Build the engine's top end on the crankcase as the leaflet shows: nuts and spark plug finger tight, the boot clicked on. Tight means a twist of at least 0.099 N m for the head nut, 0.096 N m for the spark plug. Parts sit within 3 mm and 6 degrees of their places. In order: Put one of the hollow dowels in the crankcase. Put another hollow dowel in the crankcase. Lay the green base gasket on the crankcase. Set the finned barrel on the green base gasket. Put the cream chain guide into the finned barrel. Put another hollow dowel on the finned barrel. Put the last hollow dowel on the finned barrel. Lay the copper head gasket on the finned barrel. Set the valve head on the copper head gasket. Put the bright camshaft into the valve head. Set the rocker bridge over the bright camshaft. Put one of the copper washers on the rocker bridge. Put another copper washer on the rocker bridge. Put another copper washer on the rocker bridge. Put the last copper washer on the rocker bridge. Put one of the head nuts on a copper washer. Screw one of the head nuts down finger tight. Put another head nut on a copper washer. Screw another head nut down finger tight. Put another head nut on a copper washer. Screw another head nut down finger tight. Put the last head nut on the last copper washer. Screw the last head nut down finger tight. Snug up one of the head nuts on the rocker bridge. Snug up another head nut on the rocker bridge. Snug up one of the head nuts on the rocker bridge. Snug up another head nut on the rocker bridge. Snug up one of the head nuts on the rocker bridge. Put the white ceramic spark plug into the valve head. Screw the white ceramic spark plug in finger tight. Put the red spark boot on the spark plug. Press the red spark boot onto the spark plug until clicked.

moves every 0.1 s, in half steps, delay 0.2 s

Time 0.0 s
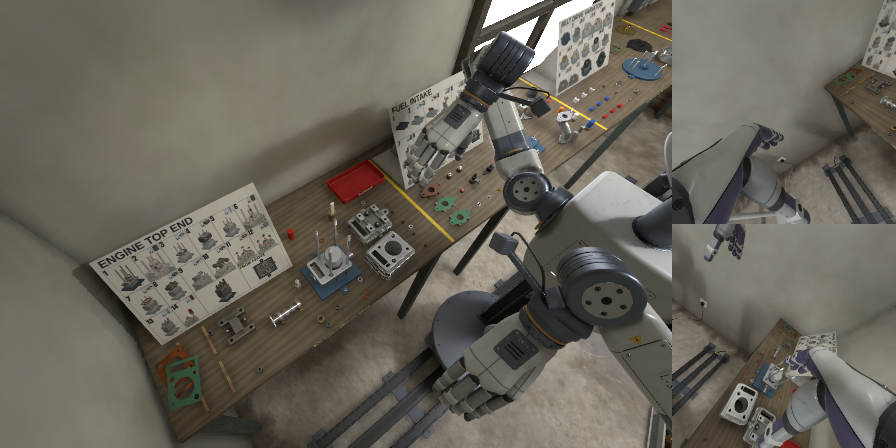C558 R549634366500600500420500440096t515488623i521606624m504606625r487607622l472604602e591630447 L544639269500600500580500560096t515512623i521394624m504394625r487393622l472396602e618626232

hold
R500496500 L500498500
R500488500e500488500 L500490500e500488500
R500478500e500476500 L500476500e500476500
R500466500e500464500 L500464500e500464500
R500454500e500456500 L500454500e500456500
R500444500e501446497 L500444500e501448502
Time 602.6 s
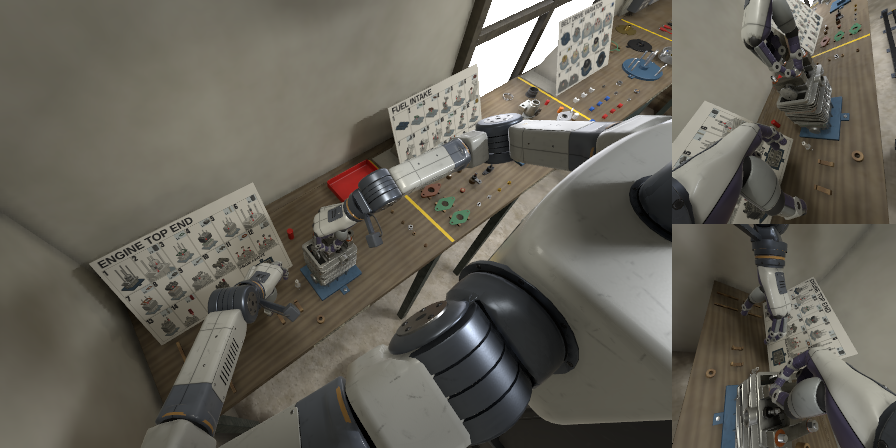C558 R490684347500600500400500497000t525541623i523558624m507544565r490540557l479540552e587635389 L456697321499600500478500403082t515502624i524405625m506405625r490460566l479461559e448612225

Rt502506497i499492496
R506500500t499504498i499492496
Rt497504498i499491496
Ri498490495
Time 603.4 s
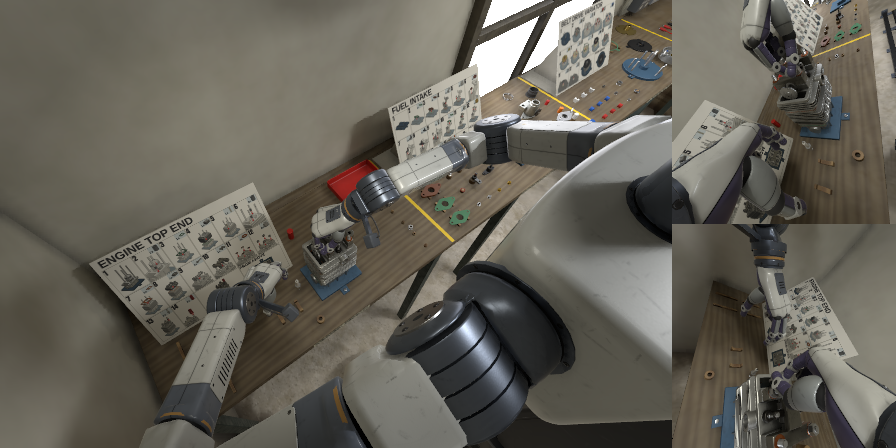C558 R489684347500600500400500497000t535560613i522552622m507544565r490540557l479540552e587635388 L456697321500600500478500403082t515502624i524405625m506405625r490460566l479461559e448612225

hold
Rt499484508i499506500
Rt501481508
Rt501482507i499506500
Rt500485504i499506500
Rt500488502i500506500
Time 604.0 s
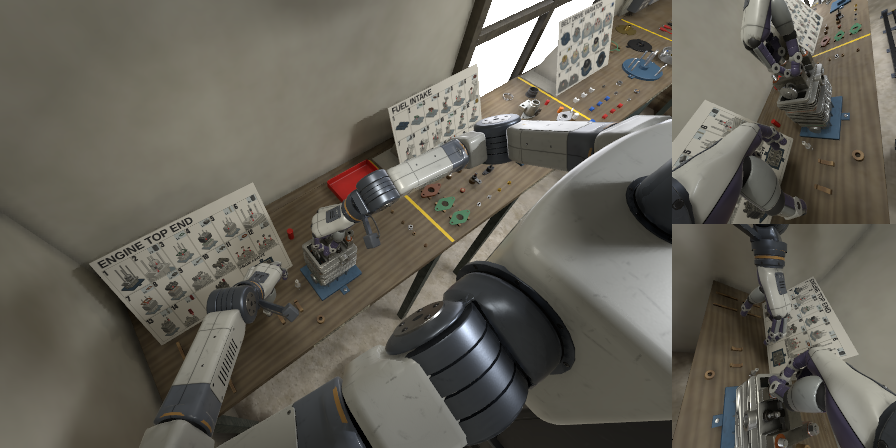C558 R489684347500600500400500497000t535554617i522555621m507544565r490540557l479540552e587635388 L456697321500600500478500403082t515502624i524405625m506405625r490460566l479461559e448612225

Rt501485501i501507500
Rt501482501i501510502
Rt500486501i500506502
Ri499502502
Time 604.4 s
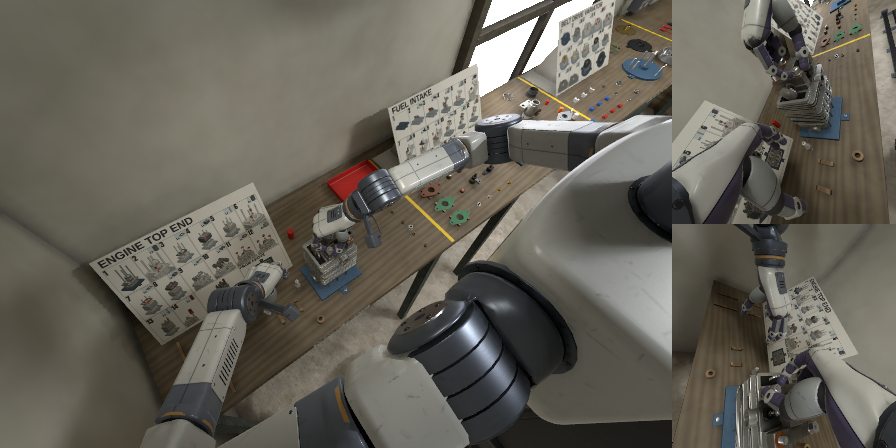C558 R490684347500600500400500497006t537533622i521564622m507544565r490540557l479540552e587635388 L456697321500600500478500403082t515502624i524405625m506405625r490460566l479461559e448612225

Ri499500501
Ri500501501
Ri500502501
hold
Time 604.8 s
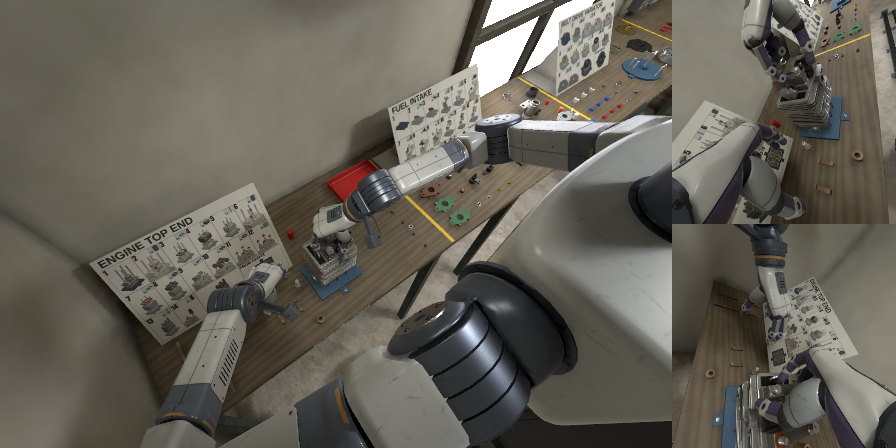C558 R490684347500600500400500497023t537519623i521570624m507544565r490540557l479540552e587635388 L456697321500600500478500403082t515502624i524405625m506405625r490460566l479461559e448612225

R500498500t485503501i495501501m499500509r500500509l500499507
R500488500t478505501i494494501
R500476500i495497500m500500507l500499506
R504462504t491505500i498495500
R514458512t498505500
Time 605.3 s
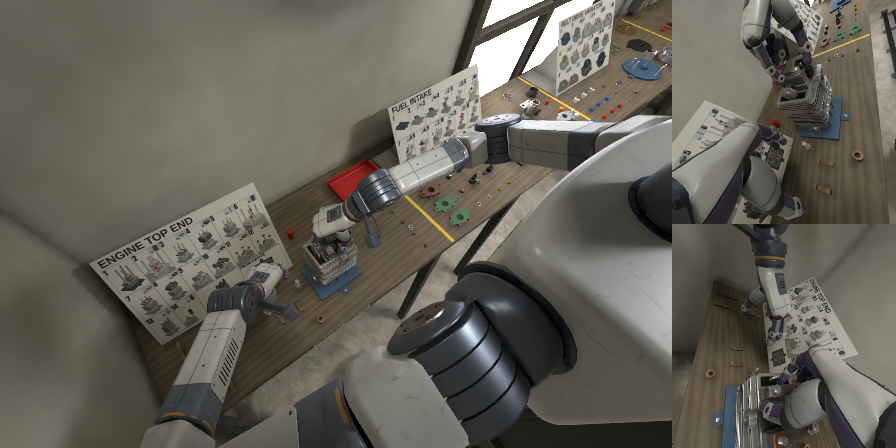C558 R490684347500600500400500497023t529520624i518572625m506543570r490540562l479539556e587635389 L456697321500600500478500403082t515502624i524405625m506405625r490460566l479461559e448612225

R538466528t500503499i501495499r500500499
R560484545500498500500t501511497i502488497m500500498r500500497l500501498
R579498560t500501500i499500500m499500500r501500500l500501500
R588506563i499504501m500500501r500500501l500500501e600478535
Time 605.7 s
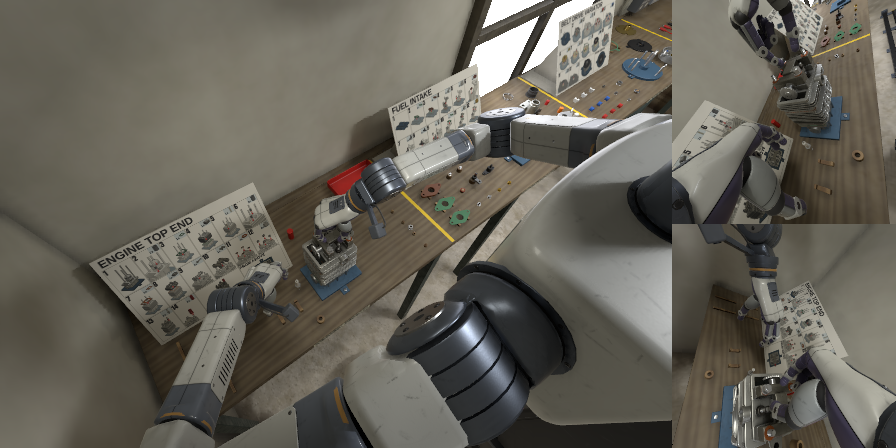C558 R492676349500600500400500497013t515527624i515566626m506543574r490540566l479539560e589632391 L456697321500600500478500403082t515502624i524405625m506405625r490460566l479461559e448612225

R592516561499498499500
R591524560
R588534560
R584542561500498500500
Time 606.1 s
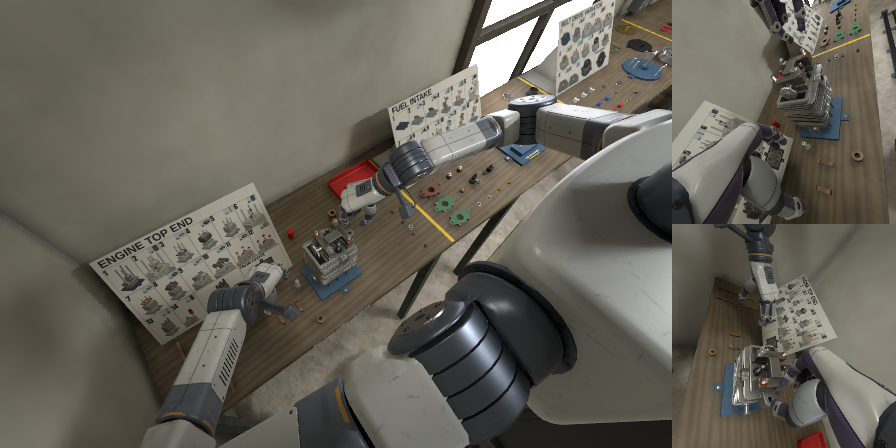C558 R508677360499600500400499496011t515529624i515565625m506544575r490540566l479539560e607628398 L456697321500600500478500403082t515502624i524405625m506405625r490460566l479461559e448612225

R584554558
R582560557
R579566554
R574568554e562480490
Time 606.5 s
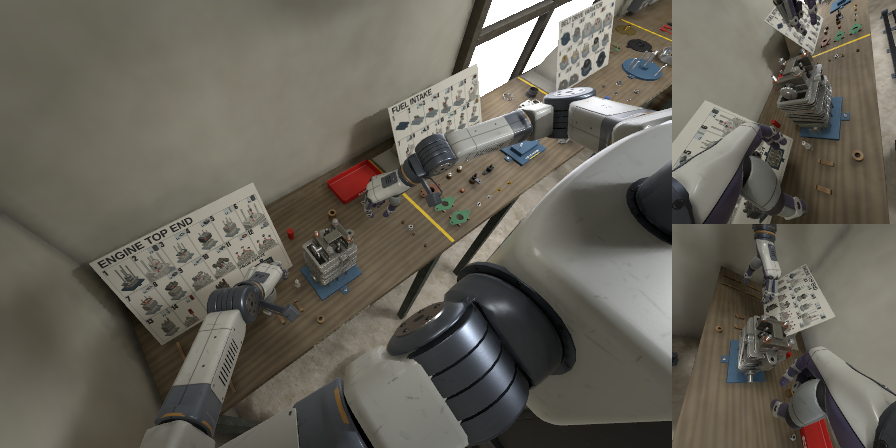C558 R522683370500600500400500495011t515528624i515566625m507544575r490540566l479539560e627625399 L456697321500600500478500403082t515502624i524405625m506405625r490460566l479461559e448612225

R572572555
R571574557
R570576552
R568580548
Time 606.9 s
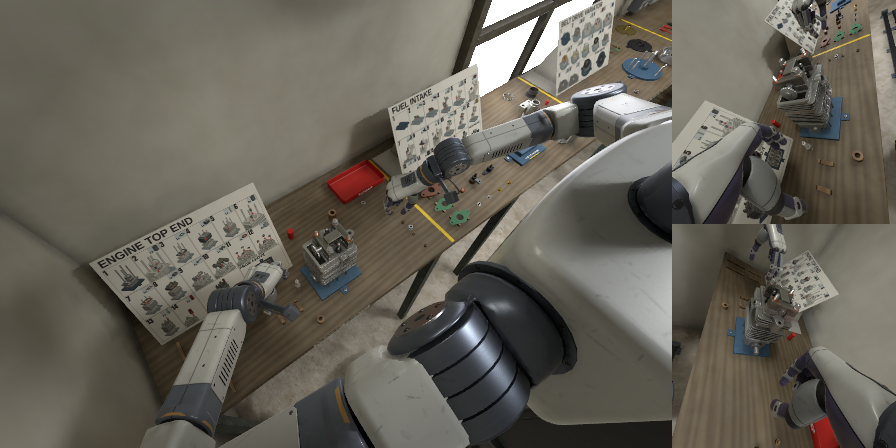C558 R539697382500600500400500494011t515528624i515566625m507544575r490540566l479539560e640622396 L456697321500600500478500403082t515502624i524405625m506405625r490460566l479461559e448612225

R561580544
R549580536
R532574525
R519566515
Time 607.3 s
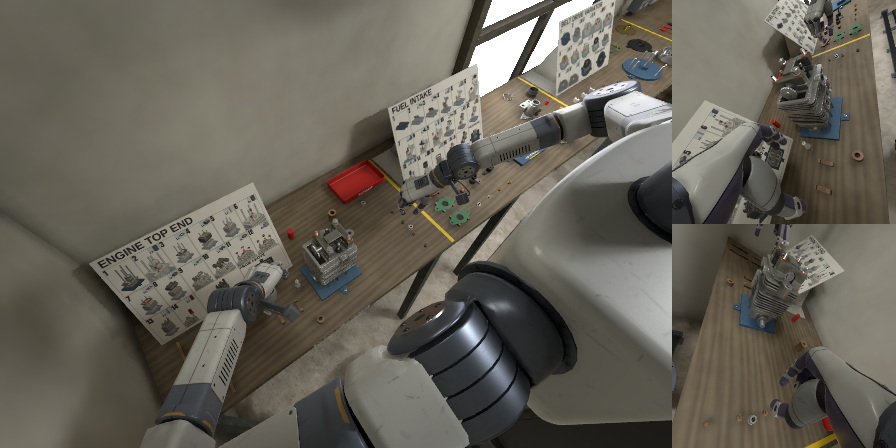C558 R550710391500600500400500494011t515528624i515566625m507544575r490540566l479539560e645620395 L456697321500600500478500403082t515502624i524405625m506405625r490460566l479461559e448612225

R508552506
R503540503
R501526499
R500516497
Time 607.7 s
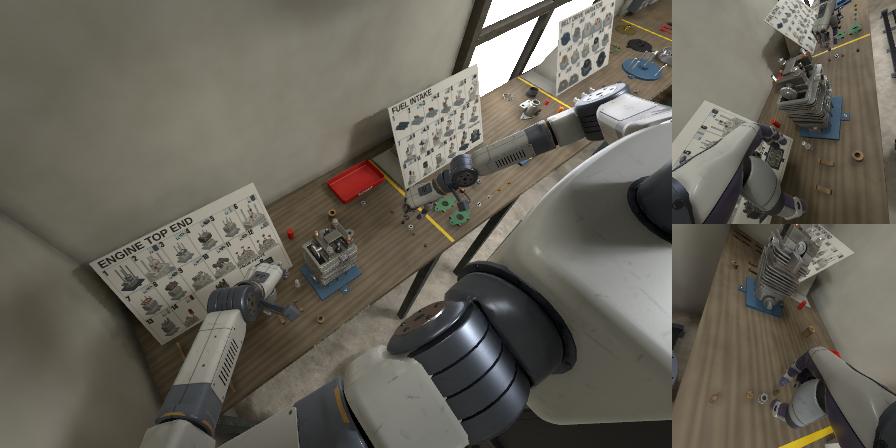C558 R556724395500600500400500495011t515528624i515566625m507544575r490540566l479539560e642623395 L456697321500600500478500403082t515502624i524405625m506405625r490460566l479461559e448612225

hold
R499504499
hold
hold
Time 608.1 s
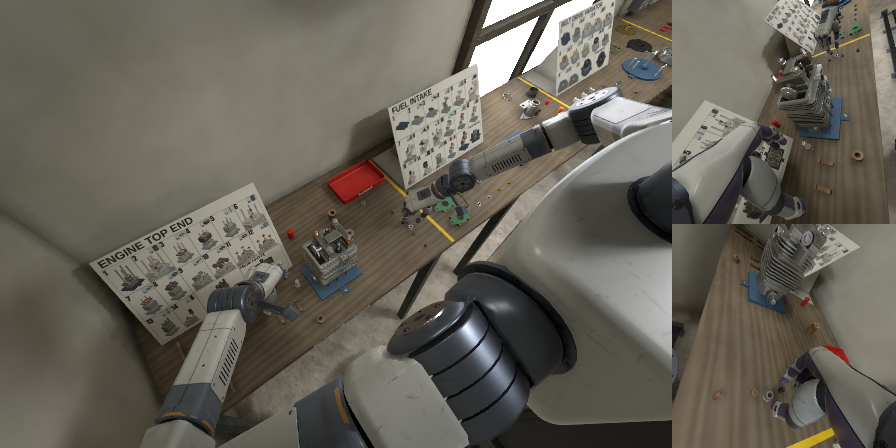C558 R557729395500600500400500495011t515528624i515566625m507544575r490540566l479539560e640625395 L456697321500600500478500403082t515502624i524405625m506405625r490460566l479461559e448612225

hold
R501504499
R500508497
R502514496
R500518497e487506501
R501520499e486504503
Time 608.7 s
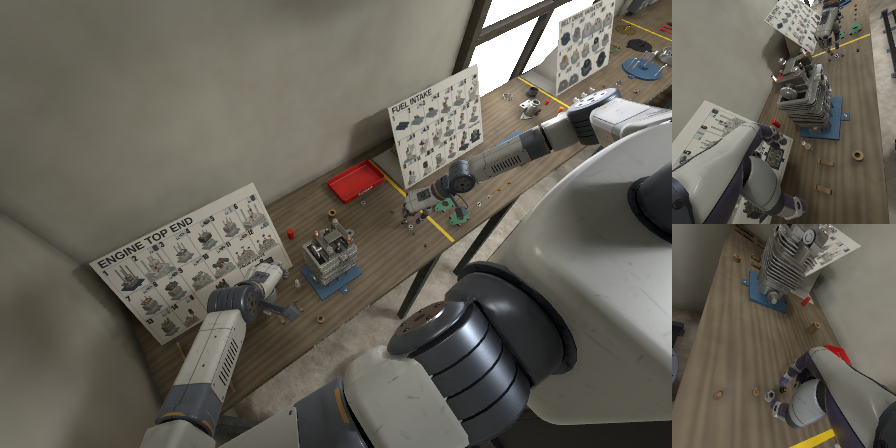C558 R556730395500600500400500495011t515528624i515566625m507544575r490540566l479539560e640625395 L456697321500600500478500403082t515502624i524405625m506405625r490460566l479461559e448612225

R499518499e486506503
R500516500e490506501
R500514500e492506500
R500510500e492504500
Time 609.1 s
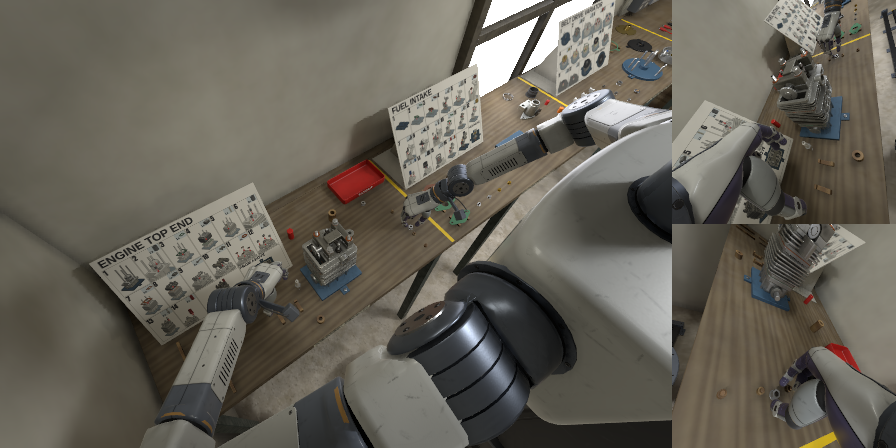C558 R556733394500600500400500495011t515528624i515566625m507544575r490540566l479539560e638626395 L456697321500600500478500403082t515502624i524405625m506405625r490460566l479461559e448612225

R501510499e493502501
R500506500e494502500
R500504500e496502501
Re497500500
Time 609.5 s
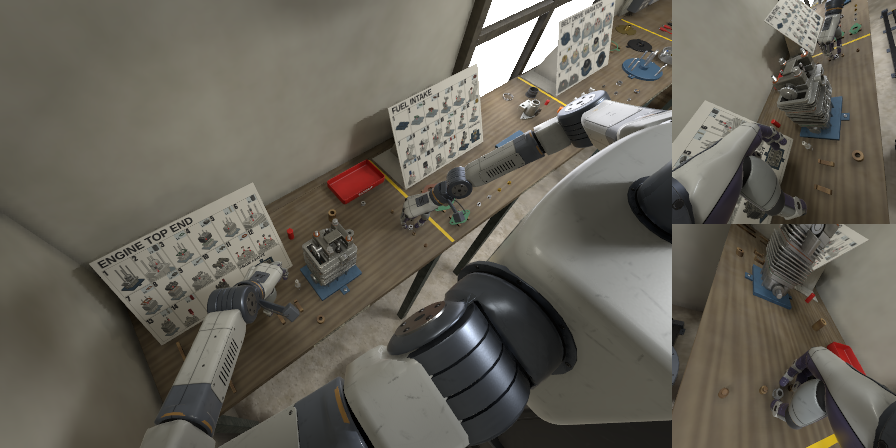C558 R557735394500600500400500495011t515528624i515566625m507544575r490540566l479539560e636627395 L456697321500600500478500403082t515502624i524405625m506405625r490460566l479461559e448612225

R500502500
hold
hold
hold
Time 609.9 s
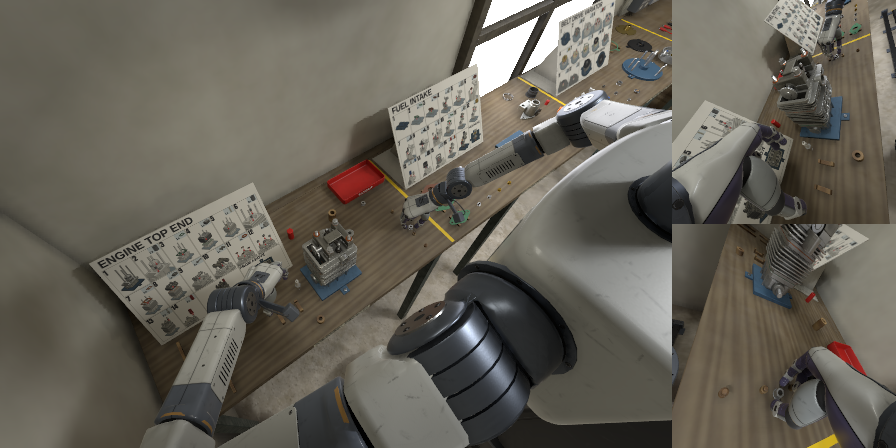C558 R557736394500600500400500495011t515528624i515566625m507544575r490540566l479539560e635627395 L456697321500600500478500403082t515502624i524405625m506405625r490460566l479461559e448612225

Rt500505500i500495500
hold
Rt500505500i501494500
Rt500504500i501494500
Rt500504500i501495500
Rt500501500i500498500
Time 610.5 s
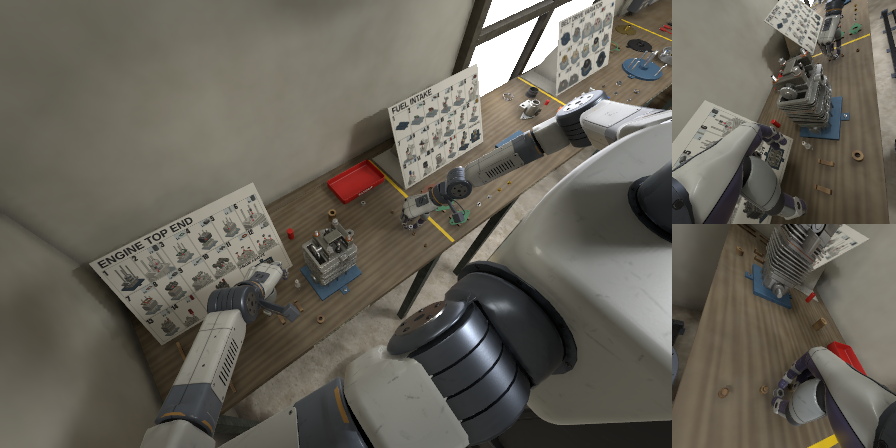C558 R556736394500600500400500495005t515532624i515561626m507544575r490540566l479539560e635627395 L456697321500600500478500403082t515502624i524405625m506405625r490460566l479461559e448612225

Rt500506498i501493497m500500499r500500499l500500499
Rt501511496i502488495m500500497r500500497l500500497
Rt501514495i502486495l501500497
Rt501514495m500500497r500500497
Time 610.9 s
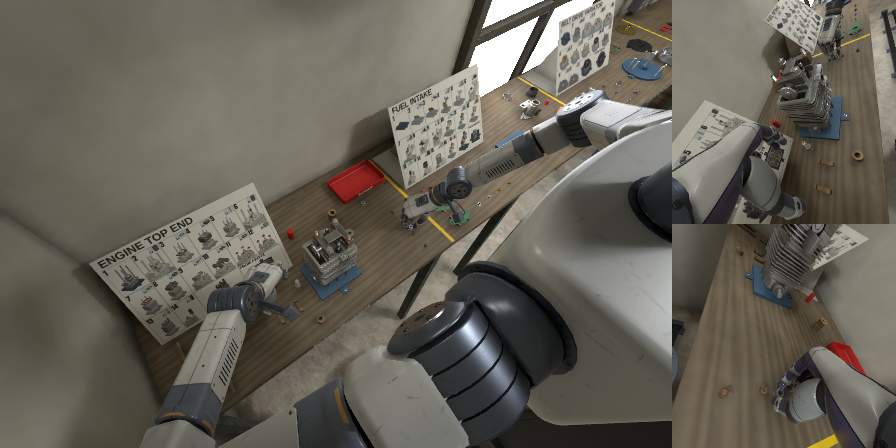C558 R556736394500600500400500495003t515534625i516559626m507544575r490540566l479539560e635627395 L456697321500600500478500403082t515502624i524405625m506405625r490460566l479461559e448612225

Rt501514495m500500497r500500497l501501497
Rm500500497
Rm500500497r500500497l500500498
Ri503486495m500500497r500501497l500500498
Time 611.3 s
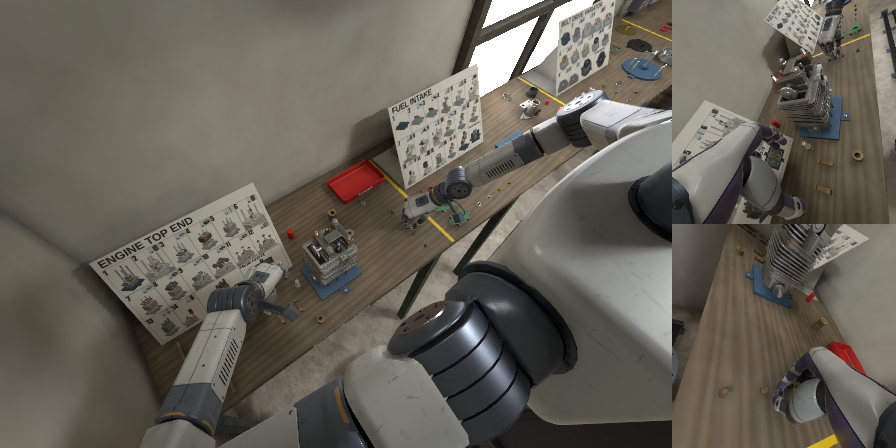C558 R557736394500600500400500495001t515535624i516558626m507544571r490540562l479539556e635627395 L456697321500600500478500403082t515502624i524405625m506405625r490460566l479461559e448612225

hold
R500498500t502513496m500500497r500501497l500501498
R499490499
R499478499m500500497r500501498l500501498
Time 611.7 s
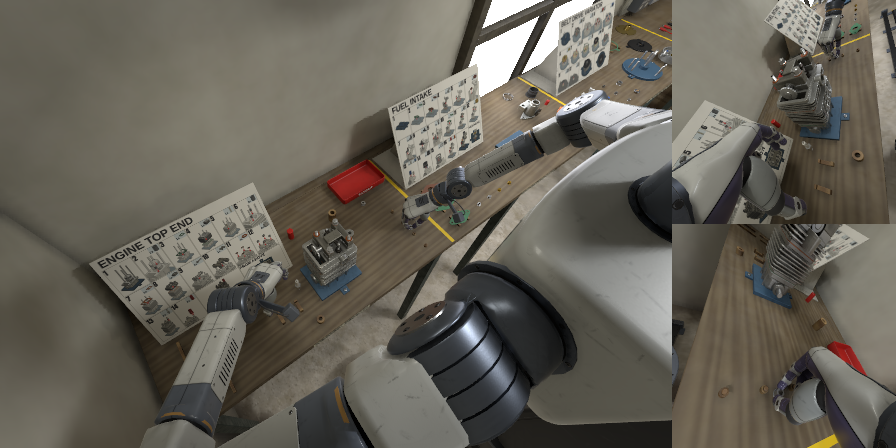C558 R556736394500600500400500495000t515535624i517558626m507544567r490541559l479540553e635627395 L456697321500600500478500403082t515502624i524405625m506405625r490460566l479461559e448612225

R499462499
R499448499500498500500
R492432494500492500500m500501499r500502499l500501499
R485422490500484500500
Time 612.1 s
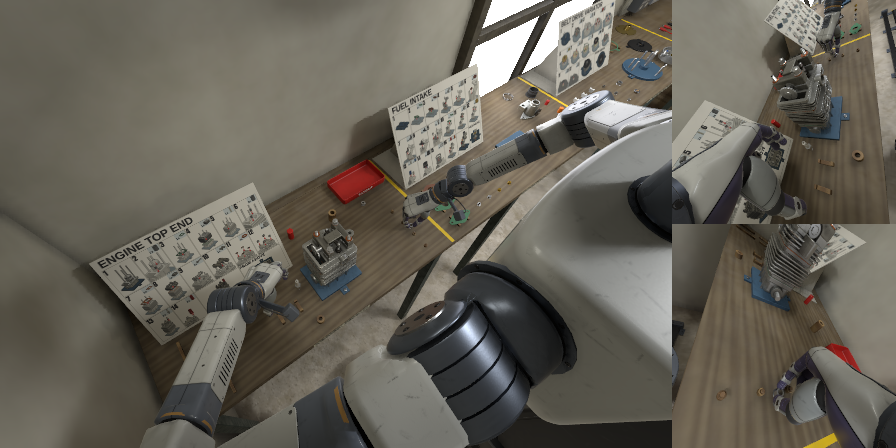C558 R556732394500600500400500495001t515535624i517558626m507544564r490542556l478541551e638626394 L456697321500600500478500403082t515502624i524405625m506405625r490460566l479461559e448612225

R475416482500474500500
R469414474500464500500
R462414469500458500500
R460418467499458499500
